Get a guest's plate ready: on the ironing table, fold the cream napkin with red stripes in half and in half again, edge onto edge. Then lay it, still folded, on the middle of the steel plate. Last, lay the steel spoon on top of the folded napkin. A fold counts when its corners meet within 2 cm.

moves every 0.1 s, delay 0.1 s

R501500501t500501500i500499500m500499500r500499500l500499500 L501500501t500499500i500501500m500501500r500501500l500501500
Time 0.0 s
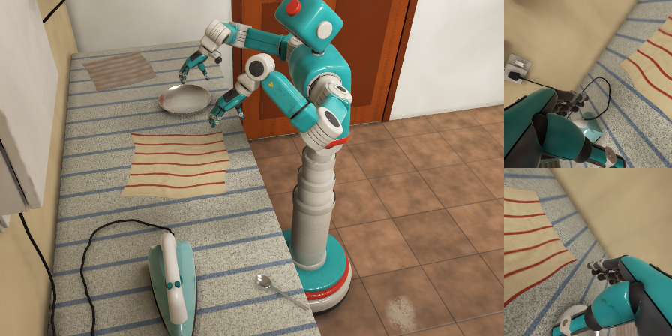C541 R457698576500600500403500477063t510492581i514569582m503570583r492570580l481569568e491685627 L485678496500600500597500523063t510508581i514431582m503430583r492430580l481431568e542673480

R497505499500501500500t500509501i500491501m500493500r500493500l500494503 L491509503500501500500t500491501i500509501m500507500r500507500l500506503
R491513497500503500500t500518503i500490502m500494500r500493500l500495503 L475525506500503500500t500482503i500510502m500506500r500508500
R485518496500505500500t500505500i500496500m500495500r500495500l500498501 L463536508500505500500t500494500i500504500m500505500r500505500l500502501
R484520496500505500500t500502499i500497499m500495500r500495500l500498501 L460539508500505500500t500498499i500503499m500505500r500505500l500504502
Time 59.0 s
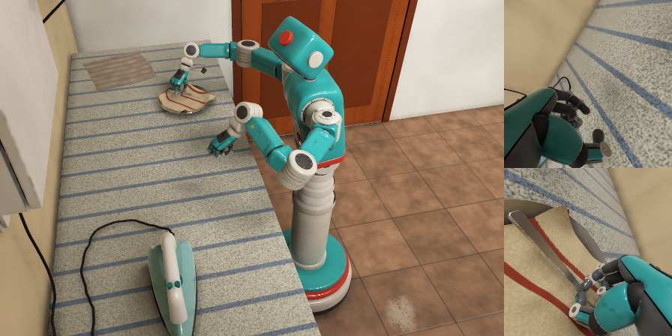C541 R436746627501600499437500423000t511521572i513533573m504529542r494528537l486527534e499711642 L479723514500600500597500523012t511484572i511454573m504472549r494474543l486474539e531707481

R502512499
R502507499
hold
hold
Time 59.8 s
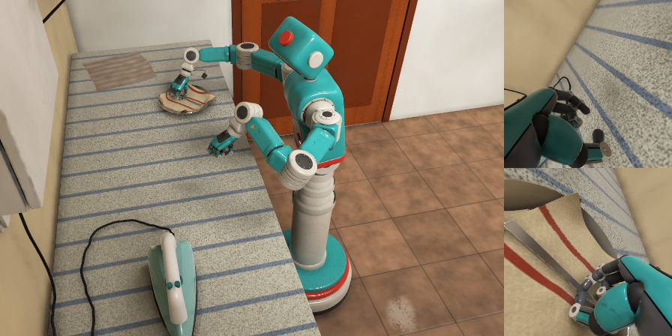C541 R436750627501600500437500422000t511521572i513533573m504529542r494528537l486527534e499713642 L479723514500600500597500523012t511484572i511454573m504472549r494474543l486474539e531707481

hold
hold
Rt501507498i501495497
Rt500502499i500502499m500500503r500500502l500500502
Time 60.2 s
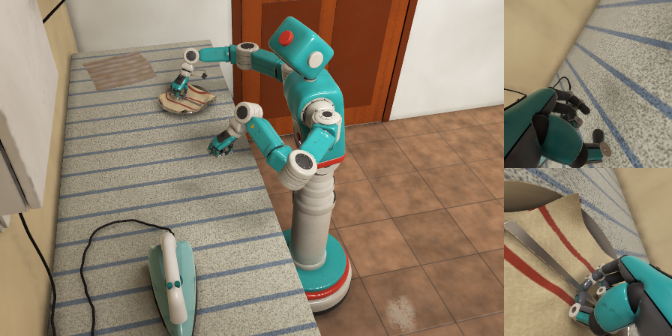C541 R437750627501600500437500422000t511521572i513533573m504529542r494528537l486527534e499713642 L479723514500600500597500523012t511484572i511454573m504472549r494474543l486474539e531707481

Rt500497500i499510500m500500506r500499503l500499504
Rt500495500i498512500r500499505
Rt500494501i498511501m500500504
Rt500497500i499505500m500500503r500500503l500499503
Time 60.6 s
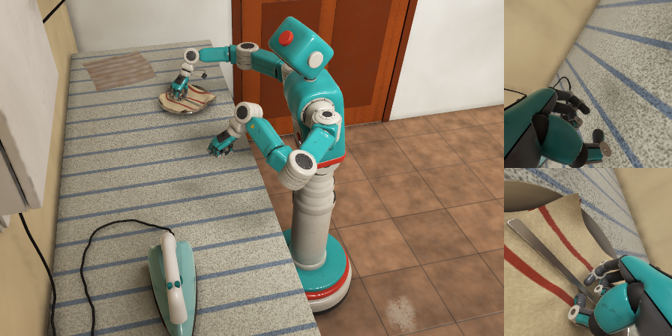C541 R437750627501600500437500422009t511518572i511544573m504529547r494527542l486526537e499713642 L479723514500600500597500523012t511484572i511454573m504472549r494474543l486474539e531707481

Ri500502500
Ri500501500m500500501
R502496499
R502490499e498493498
R502485499t499492500i499507500
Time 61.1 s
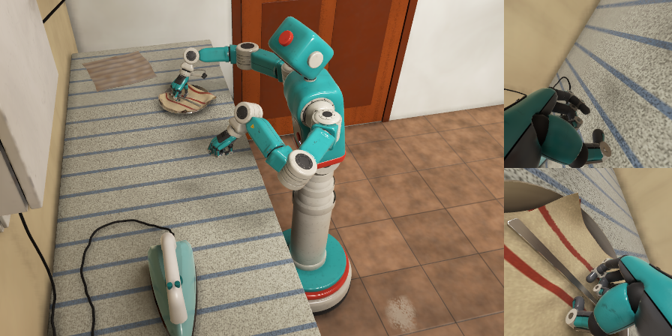C541 R437749627501600500437501422011t511516572i511546573m504529549r494527543l486525540e499711642 L479723514500600500597500523012t511484572i511454573m504472549r494474543l486474539e531707481

R502483499
R504482499
R507480498t500498500
R512477497t500493500i500507500
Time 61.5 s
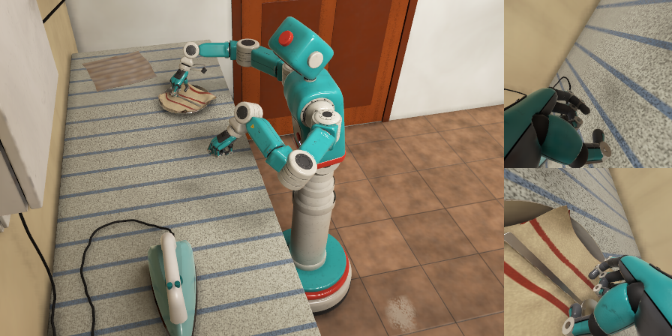C541 R437742626501600500437500422022t510509572i510552573m504529549r494527543l486525540e500708643 L479723514500600500597500523012t511484572i511454573m504472549r494474543l486474539e531707481

R519474496i500507500
R525472494
R531470493
R535470492t500499500
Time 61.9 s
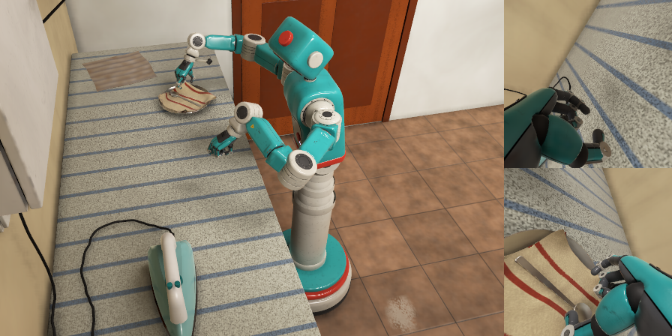C541 R445731625501600500437500422031t510503572i510559573m504529549r494527543l486525540e507706649 L479723514500600500597500523012t511484572i511454573m504472549r494474543l486474539e531707481

R539473491
R543476490
R547480490
R538486492
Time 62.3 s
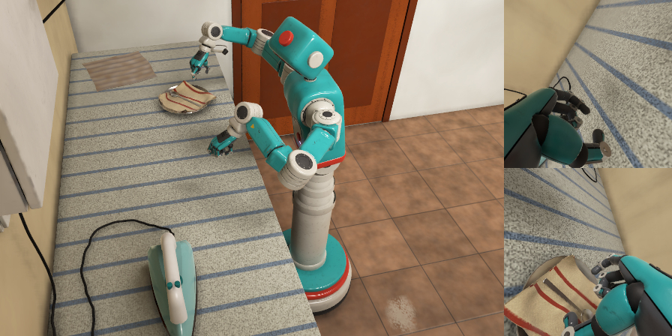C541 R461721621500600500437500422032t510502572i510559573m504529549r494527543l486525540e518706654 L479723514500600500597500523012t511484572i511454573m504472549r494474543l486474539e531707481

R520494495
R506498498
hold
hold
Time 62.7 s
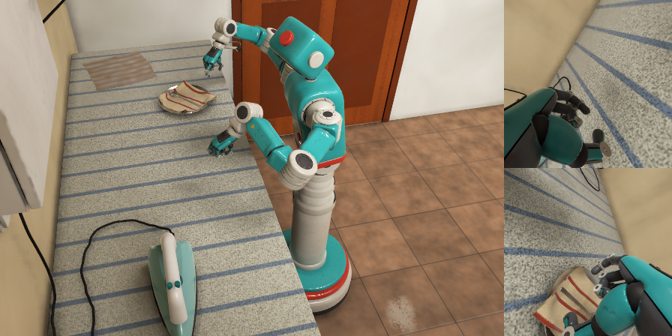C541 R468718619501600500437501422032t510502572i510559573m504529549r494527543l486525540e521706655 L479723514500600500597500523012t511484572i511454573m504472549r494474543l486474539e531707481

hold
hold
hold
hold
hold
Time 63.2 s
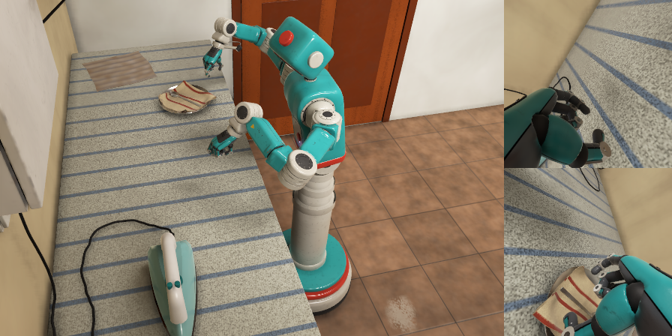C541 R468718619501600500437500422032t510502572i510559573m504529549r494527543l486525540e521706655 L479723514500600500597500523012t511484572i511454573m504472549r494474543l486474539e531707481

hold
hold
hold
hold
hold
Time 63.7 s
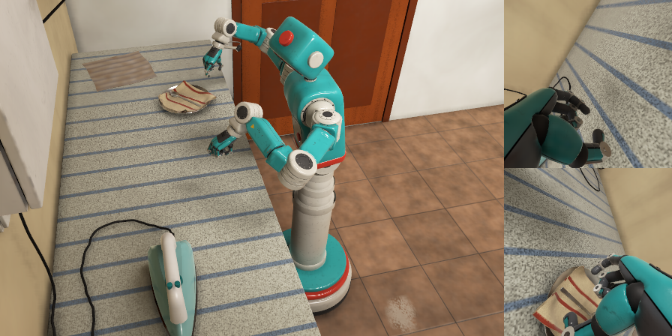C541 R468718619501600500437500422032t510502572i510559573m504529549r494527543l486525540e520706655 L479723514500600500597500523012t511484572i511454573m504472549r494474543l486474539e531707481

done
